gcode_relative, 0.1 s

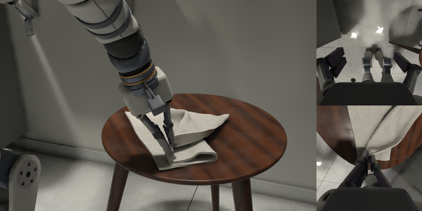R 110 -470 522, 24 -25 -94, 55 -76 34, 4. L 329 66 653, 0 0 -100, 0 -100 0, 120. Camera -475 -666 874, 86 31 -41, 33 -94 -2

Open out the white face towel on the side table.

T1 G91 G1 X-2.1 Y0.0 Z-6.0 A0.0 B0.0 C0.0 S18.4
